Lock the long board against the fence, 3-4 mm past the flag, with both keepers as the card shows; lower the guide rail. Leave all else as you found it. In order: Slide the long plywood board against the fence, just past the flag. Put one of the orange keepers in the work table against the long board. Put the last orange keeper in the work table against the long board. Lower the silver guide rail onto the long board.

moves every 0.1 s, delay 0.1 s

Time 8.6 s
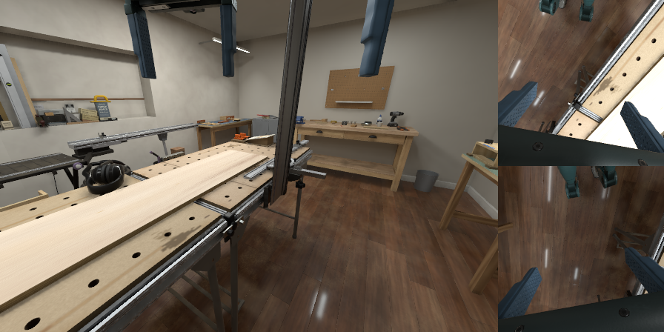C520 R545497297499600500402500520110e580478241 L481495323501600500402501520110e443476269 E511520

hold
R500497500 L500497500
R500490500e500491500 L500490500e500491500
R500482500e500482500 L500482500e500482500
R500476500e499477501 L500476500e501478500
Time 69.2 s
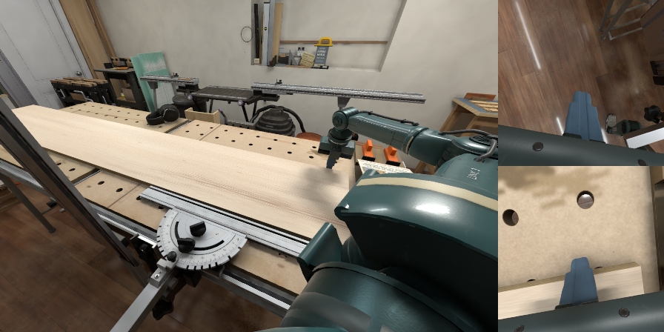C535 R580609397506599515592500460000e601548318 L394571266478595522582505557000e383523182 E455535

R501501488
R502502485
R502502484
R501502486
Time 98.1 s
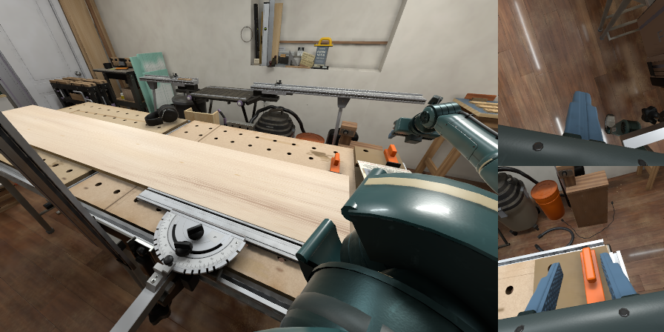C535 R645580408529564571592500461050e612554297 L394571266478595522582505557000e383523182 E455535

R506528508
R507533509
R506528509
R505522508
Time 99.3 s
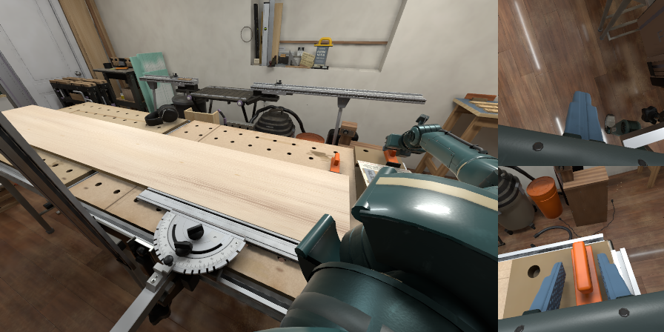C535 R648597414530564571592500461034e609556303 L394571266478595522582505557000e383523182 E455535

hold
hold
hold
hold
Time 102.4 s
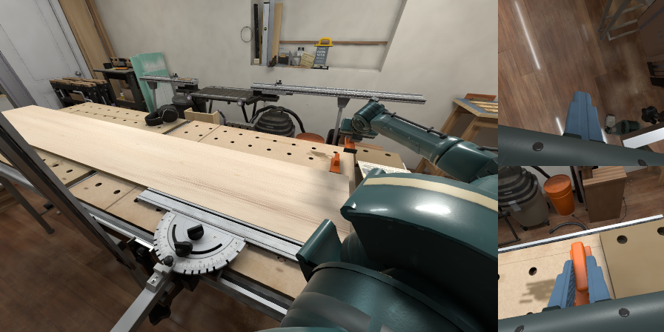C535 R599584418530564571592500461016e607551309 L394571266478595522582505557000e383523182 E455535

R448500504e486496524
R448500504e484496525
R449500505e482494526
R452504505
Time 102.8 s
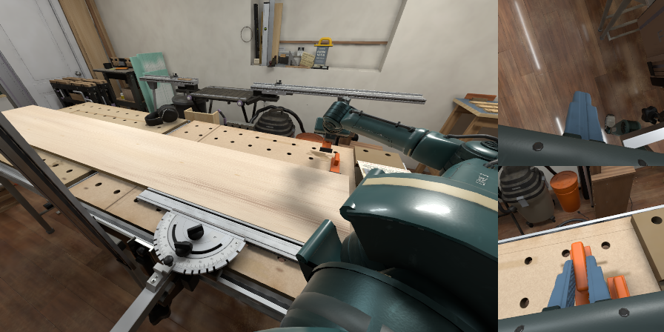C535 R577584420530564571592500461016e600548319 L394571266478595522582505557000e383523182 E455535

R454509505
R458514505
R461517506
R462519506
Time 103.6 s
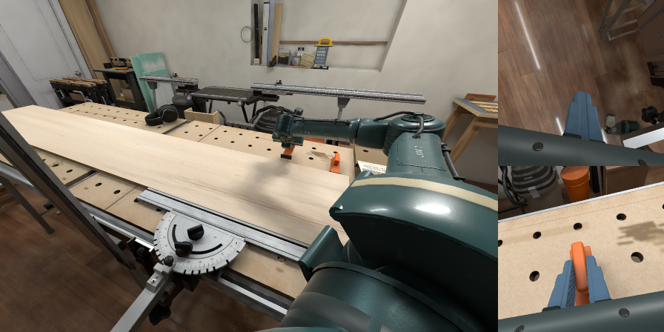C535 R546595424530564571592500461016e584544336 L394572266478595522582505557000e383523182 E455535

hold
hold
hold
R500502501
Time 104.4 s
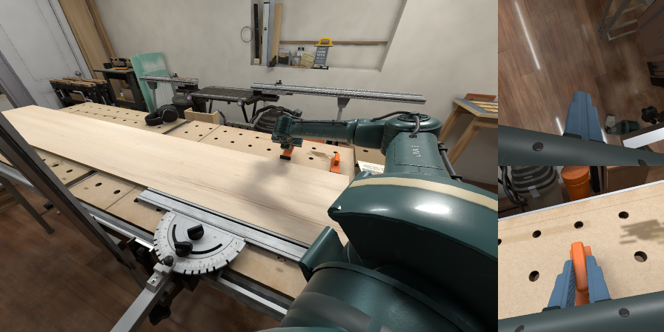C535 R546597425530564571592500461016e583545336 L394572266478595522582505557000e383523182 E455535

R500507500
R500507500
R500506500
R500504500
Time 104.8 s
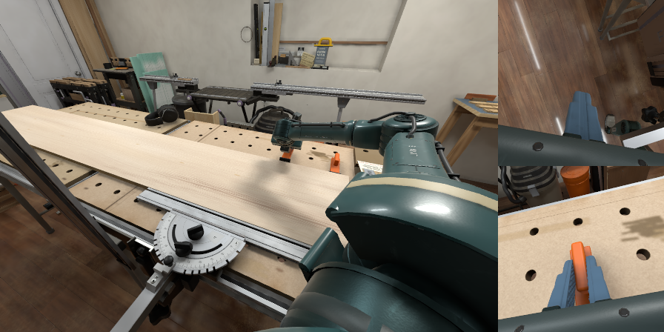C535 R546600426530564571592500461016e582545337 L394572266478595522582505557000e383523182 E455535

hold
hold
hold
R500503500
R500506500
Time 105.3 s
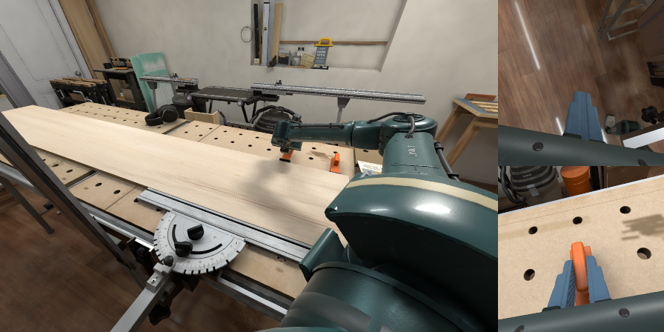C535 R546601426530564571592500461016e582545337 L394572266478595522582505557000e383523182 E455535

R500508500
R500508500
hold
R500504500
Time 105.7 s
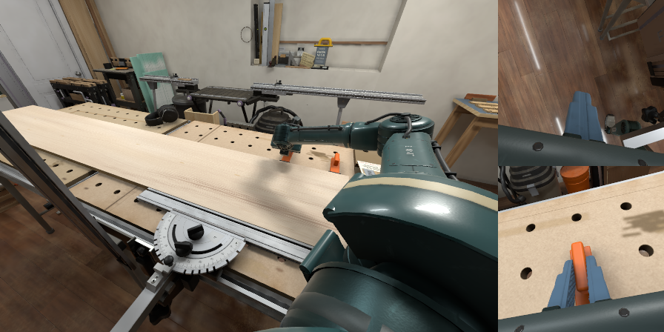C535 R546603426530564571592500461016e582545338 L394572266478595522582505557000e383523182 E455535

hold
hold
R500503500499500500535
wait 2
R500496499
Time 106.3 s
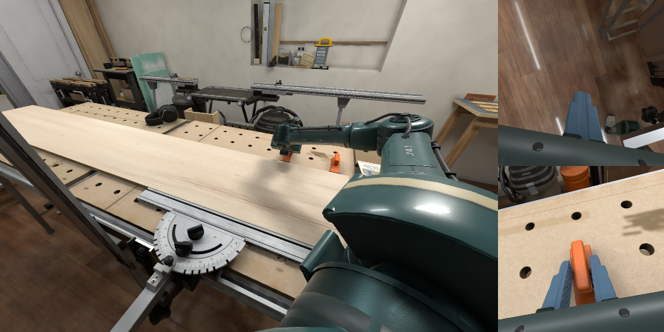C535 R546604425530565570592500461033e582545337 L394572266478595522582505557000e383523182 E455535

R498483496
R493468493
R483460494
R474458496
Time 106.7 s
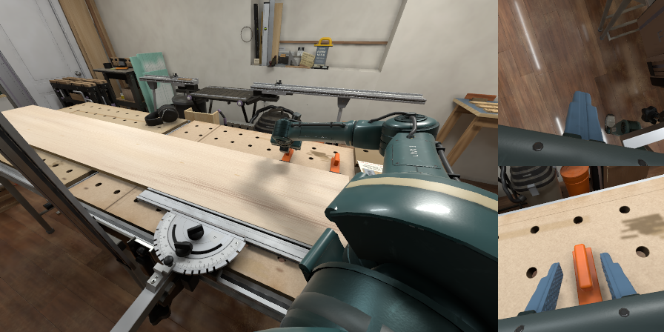C535 R544595424530565570592500461051e583544337 L394571266478595522582505557000e383523182 E455535

R469459495501499499500e485490508
R469458491502497499500e488489507
R473457484504493500500e499492500
R476458477507488500500
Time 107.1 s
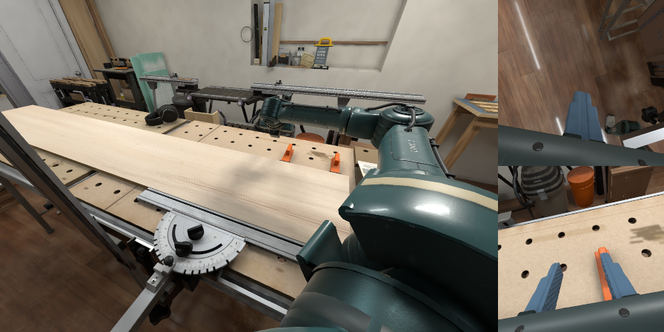C535 R531577421528563573593500464051e579540339 L394572266478595522582505557000e383523182 E455535

R479458473508486500500
R480458470508485500500
R480457469509485500500
R481457469509485500500
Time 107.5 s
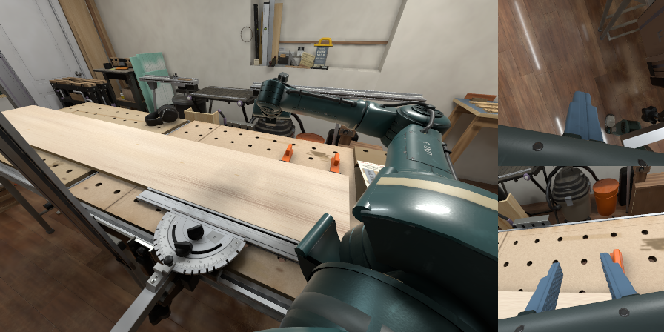C535 R522559409511554583599503485051e585541335 L394571266478595522582505557000e383523182 E455535

R480457469508485500500
R480458468508485501500
R479458468508486500500
R479458468508486500500
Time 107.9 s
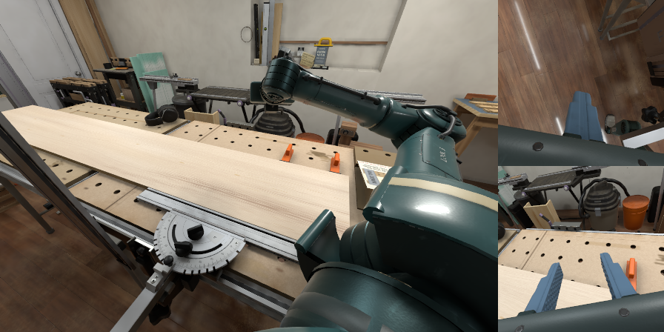C535 R514541395492543590600504507051e588541333 L394571266478595522582505557000e383523182 E455535

R478459467508485500500
R477460466508485500500
R476462465508485500500
R474463465508485500500
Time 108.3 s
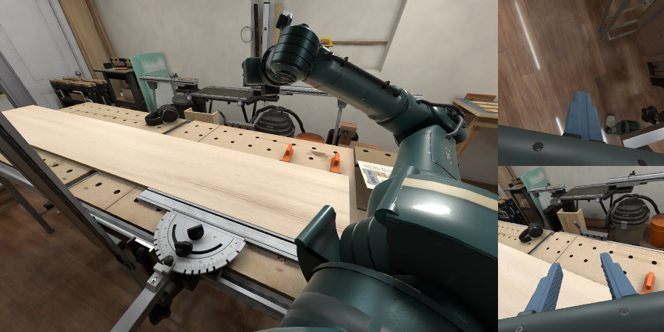C535 R504523381473532591596502528051e586538334 L394571266478595522582505557000e383523182 E455535

R473465464507486501500e490483505
R472467463506487502500
R472468462505488502500
R471470462503488502500
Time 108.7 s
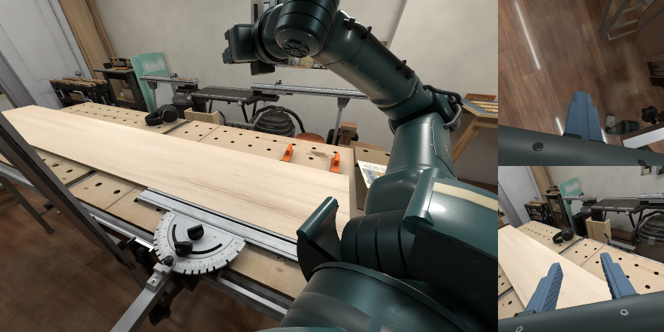C535 R493509366454523586588500547051e581530336 L394571266478595522582505557000e383523182 E455535

R469471461503488503500
R468472460503488503500
R467474460504488502500
R467475460504488502500e475471500
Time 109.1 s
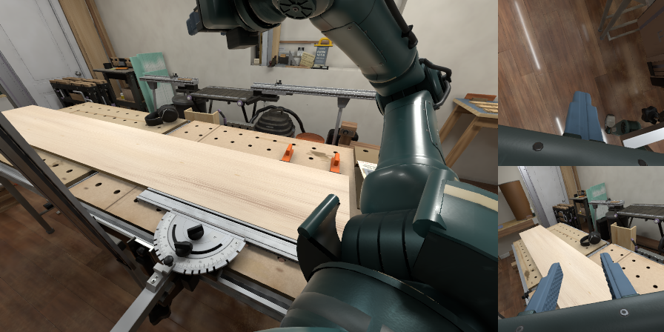C535 R479497349440518578579500561051e570519339 L394571266478595522582505557000e383523182 E455535

R467475459503488503500
R467475459503488503500
R467475459504488502500
R466475459504488502500
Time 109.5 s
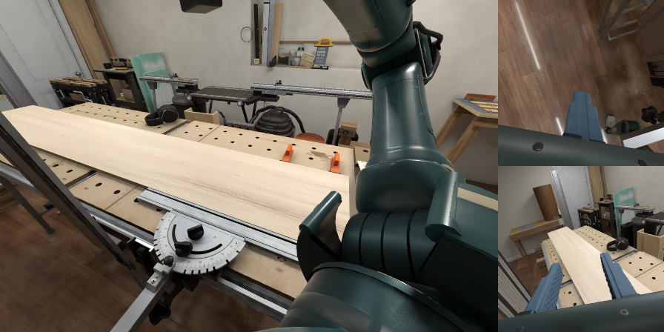C535 R465486332427512567567500574051e558507338 L394572266478595522582505557000e383523182 E455535

R467476459503488503500e472476491
R467475458503488503500
R468475458504488503500
R467475458504488502500
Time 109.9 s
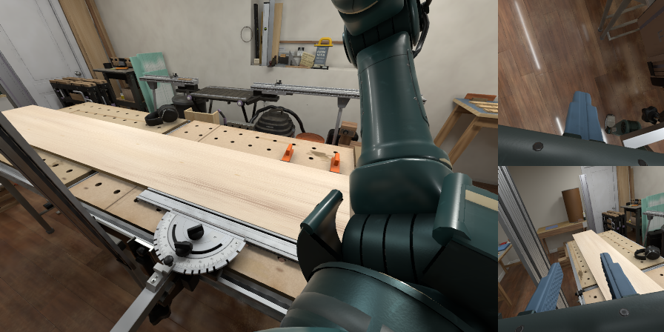C535 R451475314416506554554498584051e545497334 L394571266478595522582505557000e383523182 E455535

R467477461504488502500
R468479467503489503500
R469486483502493502500
R471494499
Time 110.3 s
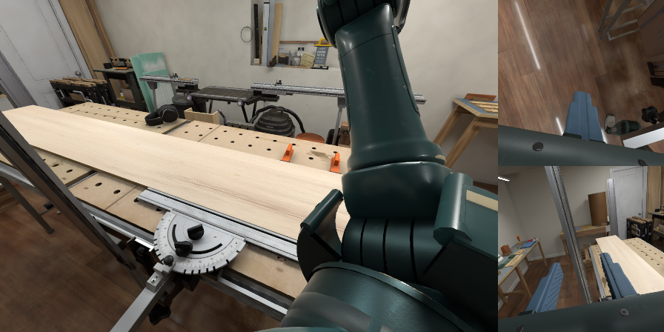C535 R437466299408501540540495592051e533492330 L394571266478595522582505557000e383523182 E455535

R481499505
hold
hold
hold
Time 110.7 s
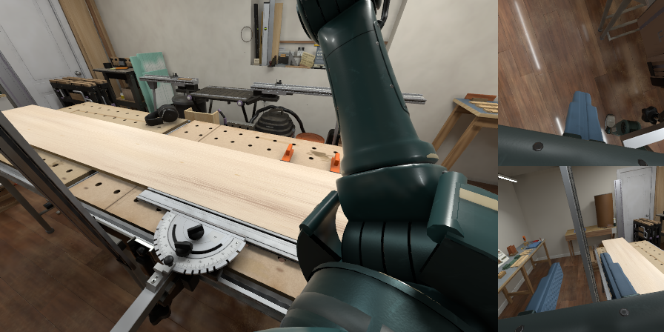C535 R431465300408501539539495592051e530492329 L394571266478595522582505557000e383523182 E455535

hold
hold
R488500506e495499499
R475500512e488500498
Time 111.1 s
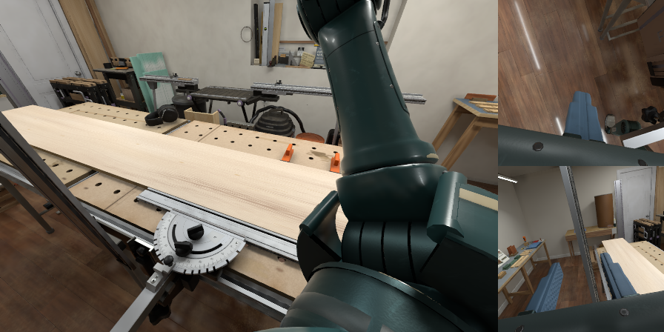C535 R429465301408501539539495592051e529492329 L394571266478595522582505557000e383523182 E455535

R468501516500501500500
R470501517500501500474
R479499517499501502500
R489499520498501503500
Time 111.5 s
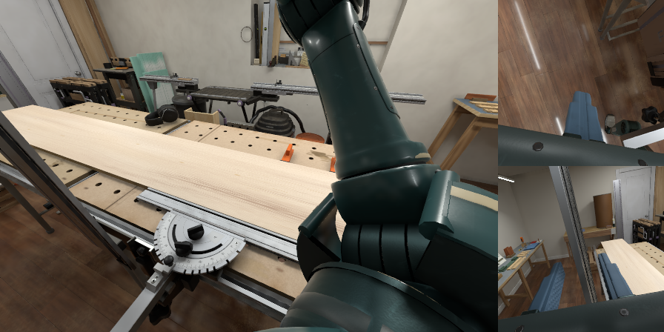C535 R417465308409500541540496591036e523493329 L394571266478595522582505557000e383523182 E455535

R500499523497500504500
R509499527496500505500
R514500533494500505500
R516501536493500506500
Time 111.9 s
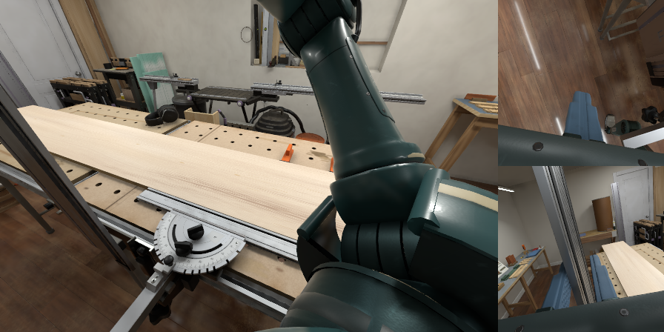C535 R420465319409497541540504591025e527498334 L394571266478595522582505557000e383523182 E455535

R517502538493500506500
R519503541493501507500
R520505544493501507500
R521508546492501507500
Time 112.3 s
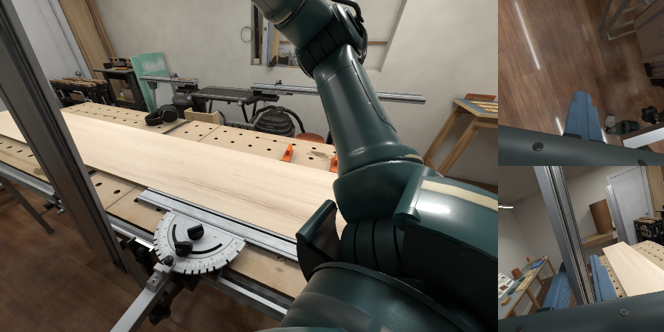C535 R427467336410492542540517590025e536508341 L394571266478595522582505557000e383523182 E455535

R521510548492501508500e528524511
R522511549492501509509
R522514548491502508500
R522516547491504507521
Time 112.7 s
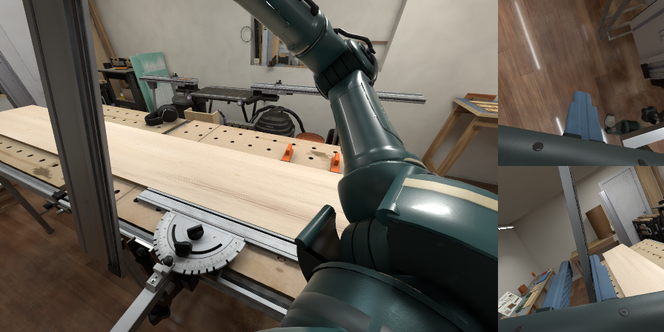C535 R437472357412487545539533586034e548518345 L394571266478595522582505557000e383523182 E455535

R522519547490505507500
R522520547490505507500
R521522545490505507500
R521523544491506507512
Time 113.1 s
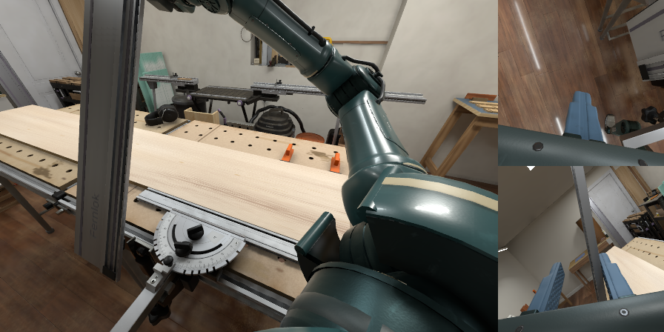C535 R446481378417486554542549576046e556528346 L394571266478595522582505557000e383523182 E455535

R520526542490507506500
R519528542490507506514
R518529540490506506500
R518531539490506505500
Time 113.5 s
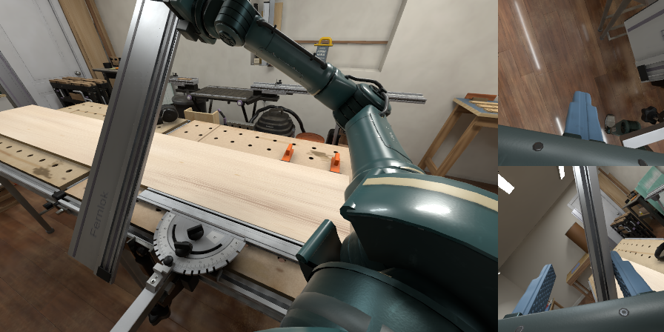C535 R455494397424488564544563564072e561535346 L394571266478595522582505557000e383523182 E455535

R517533537490507505500
R517534536490507505511e506510499
R515536534490507504500e505509499
R515538533490507504512e502509500
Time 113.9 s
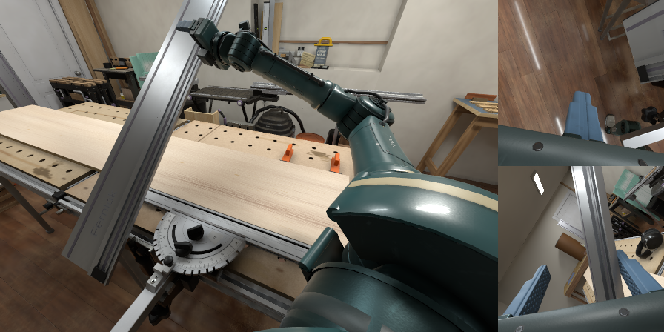C535 R462511414432494573545575548084e564540345 L394572266478595522582505557000e383523182 E455535

R514539531490506504500
R513541531490506503500
R511541528490506503500
R510542527490507502511
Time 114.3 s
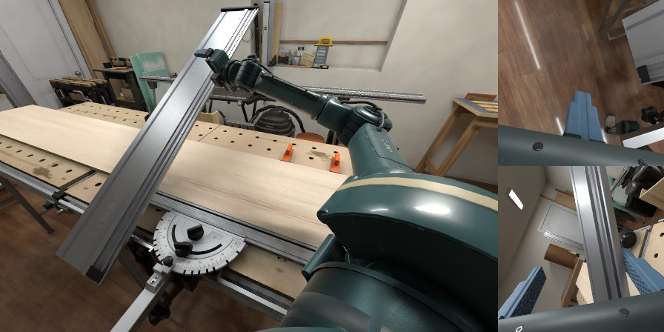C535 R469530428439503579545583532097e564545346 L394571266478595522582505557000e383523182 E455535

R509543525490506502500
R508545524490506502500
R507544521490506502500
R506545519490506502500
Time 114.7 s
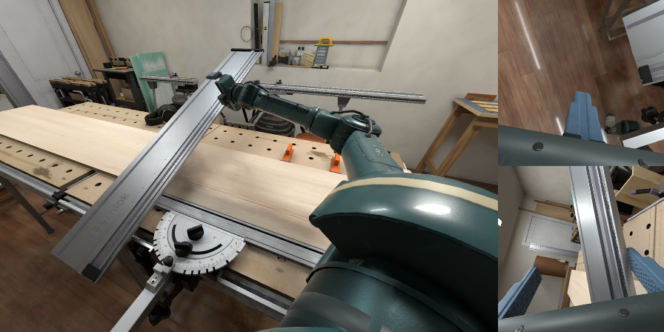C535 R473551440446514583545588514110e561550347 L394571266478595522582505557000e383523182 E455535

R505544517491505502500
R505543514493504503500
R504539511494504503500
R503536510494503503500
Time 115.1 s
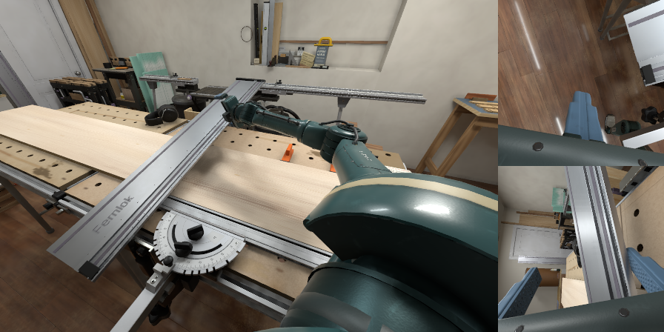C535 R476572447451523584542591499110e556557347 L394571266478595522582505557000e383523182 E455535

R502531507494503503500
R501526506495503503500
R501524504497502502500
R500520503498502502500
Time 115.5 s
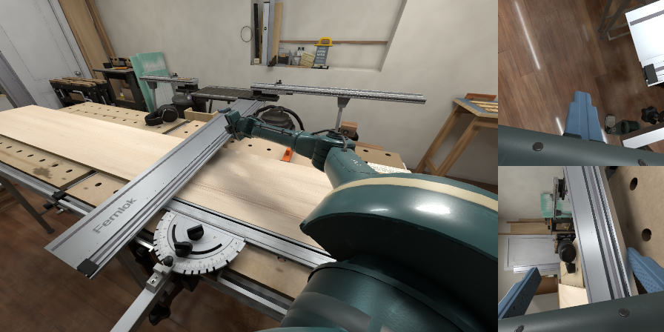C535 R477587450453528583537592490110e552562347 L394571266478595522582505557000e383523182 E455535

R500516502498502501500
R499513502498502501500
R499506501
hold
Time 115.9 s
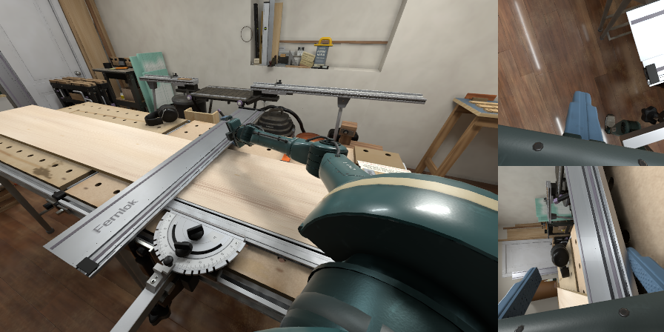C535 R478594451454530584535593486110e549565347 L394571266478595522582505557000e383523182 E455535

hold
R502497497
R505499494500500500500
R507500493
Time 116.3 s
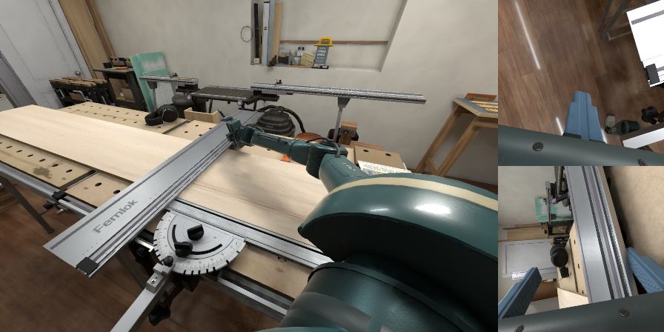C535 R479595450454530584535593486110e551565346 L394572266478595522582505557000e383523182 E455535

R508499492
R510501491500500499500
R511504490
R515505488
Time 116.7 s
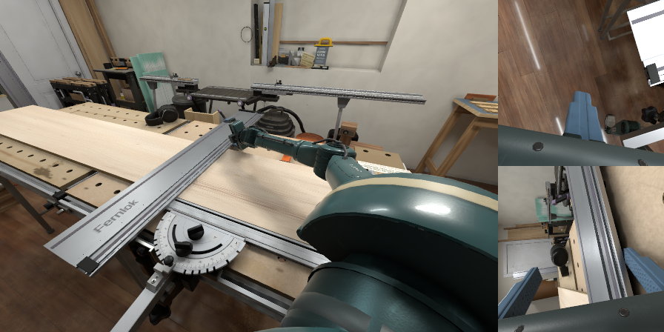C535 R482595447454530584535593486109e556566345 L394572266478595522582505557000e383523182 E455535

R517500486499500500500
R521486483
R522472481
R524464480
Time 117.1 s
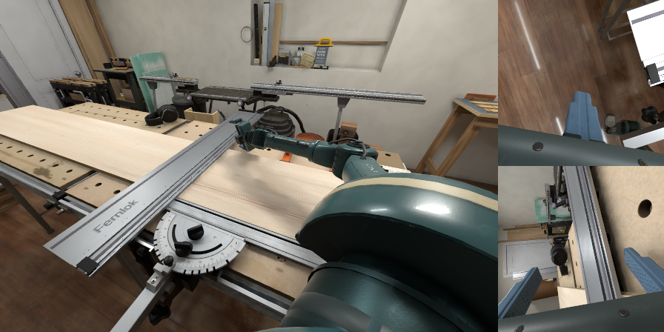C535 R490589440454530583534593485109e569562342 L394572266478595522582505557000e383523182 E455535

R523462480
R523461480
R522462481
R514476488
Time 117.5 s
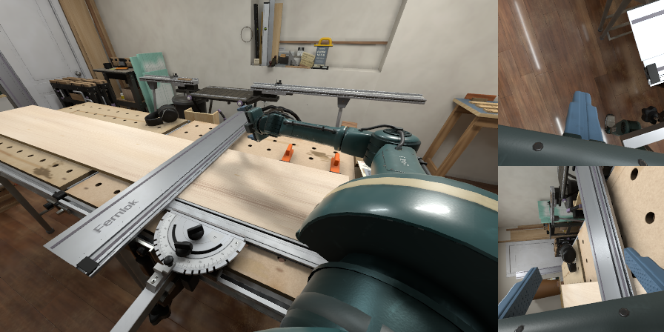C535 R500573432454531583535593485109e582551337 L394572266478595522582505557000e383523182 E455535

hold
hold
hold
hold
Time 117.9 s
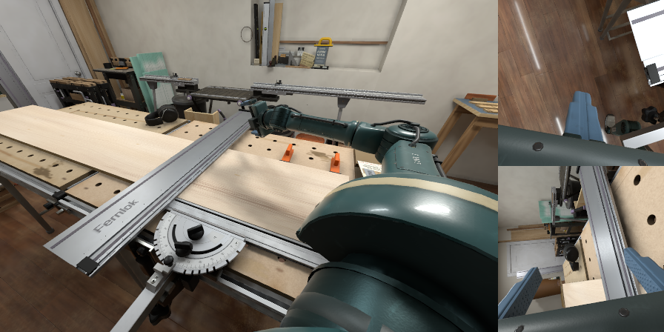C535 R501571431454531583535593485109e583550336 L394572266478595522582505557000e383523182 E455535

hold
R500500500
hold
hold
